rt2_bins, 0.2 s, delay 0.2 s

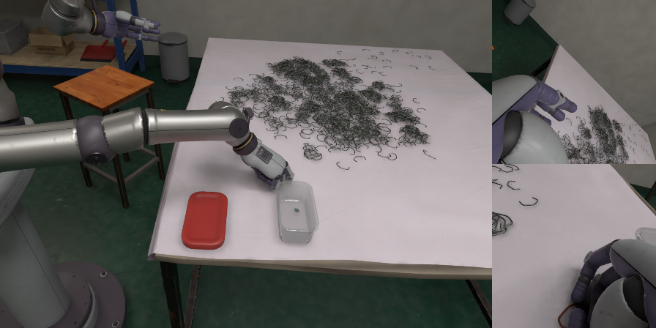R 786 -37 -9, 12 28 -95, 83 -56 -6, 0, tips 18 40 112, 24 63 113, 6 36 98, -11 31 88. L 478 317 294, 99 0 -17, 6 -94 34, 106, tips 17 12 136, 28 -115 137, 5 -116 138, -18 -116 134. Camera 592 -748 635, 13 77 -63, 99 -13 5

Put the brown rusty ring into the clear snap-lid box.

0 118 130 128 119 137 128 255 128 129 129 128 126 128 128 128 128 128 128 128 128 128 128 128 128 128 0 128 128 128 128 128 128 128 128 128 128 128 128
